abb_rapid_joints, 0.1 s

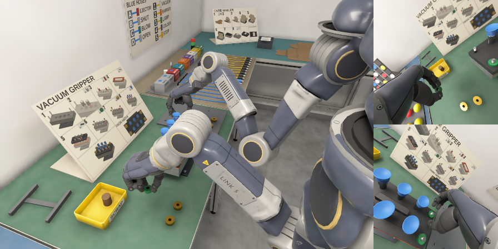R joints -20 29 45 103 -2 -92 -32, 511 -276 937, 0 0 -100, 100 7 0, 37, tips 15 21 125, 24 72 126, 7 73 125, -10 40 66, -22 39 60. L joints -77 27 61 117 -31 -90 3, 436 83 951, 0 0 -100, -100 -5 0, 13, tips 16 -31 125, 23 -59 126, 6 -59 126, -10 -41 59, -22 -40 54. Torso joints 616. Base. Camera 194 401 1411, 32 -75 -57, -92 -40 0
T_ROB_R: MoveAbsJ [-19.6,29.3,45.0,103.4,-1.9,-91.9,-32.1], vmax, fine, tool0;
T_ROB_R: g_MoveTo 36.8;
T_ROB_R: Set_thumb [14.6,20.7,124.9];
T_ROB_R: Set_index [24.1,72.2,125.6];
T_ROB_R: Set_middle [6.6,72.7,125.5];
T_ROB_R: Set_ring [-10.1,40.5,65.8];
T_ROB_R: Set_little [-21.6,39.0,59.5];
T_ROB_L: MoveAbsJ [-77.3,26.5,61.0,117.5,-31.3,-90.0,2.8], vmax, fine, tool0;
T_ROB_L: g_MoveTo 12.5;
T_ROB_L: Set_thumb [15.9,-31.2,124.7];
T_ROB_L: Set_index [23.5,-58.5,125.7];
T_ROB_L: Set_middle [6.4,-59.1,126.0];
T_ROB_L: Set_ring [-10.0,-41.5,59.1];
T_ROB_L: Set_little [-21.9,-40.2,54.2];
Set_torso [615.6];
Set_base [0.0,0.0,0.0];

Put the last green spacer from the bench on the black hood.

T_ROB_R: MoveAbsJ [-18.0,31.9,44.0,104.0,-2.9,-95.0,-32.9], vmax, fine, tool0;
T_ROB_R: Set_thumb [14.7,20.6,124.9];
T_ROB_R: Set_index [24.1,72.3,125.6];
T_ROB_R: Set_middle [6.6,72.8,125.5];
T_ROB_R: Set_ring [-10.2,40.5,65.8];
T_ROB_R: Set_little [-21.4,39.0,59.6];
T_ROB_L: g_MoveTo 0.4;
T_ROB_L: Set_thumb [15.3,-37.2,123.5];
T_ROB_L: Set_index [23.3,-56.1,124.9];
T_ROB_L: Set_middle [6.2,-54.9,124.3];
T_ROB_L: Set_ring [-10.4,-41.0,59.7];
T_ROB_L: Set_little [-21.5,-40.2,54.5];
Set_base [0.0,0.1,0.0];
